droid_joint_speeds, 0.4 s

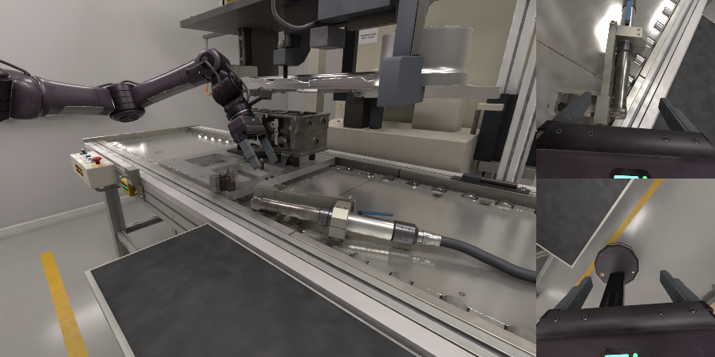R joints 164 34 -118 119 -79 60 166, 340 -132 345, 0 0 -100, 0 -100 0, 110. L joints 67 66 -47 81 -79 0 83, 606 382 169, 46 -30 -83, -34 -93 15, 110. Torso joints 704. Camera 631 -294 357, -2 94 -33, 100 2 -1

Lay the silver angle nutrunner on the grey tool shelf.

[-0.01, 0.00, 0.00, 0.01, 0.01, -0.01, 0.01, 0.00, 0.17, -0.17, -0.25, -0.22, 0.05, -0.06, -0.08, 0.00, 0.004]
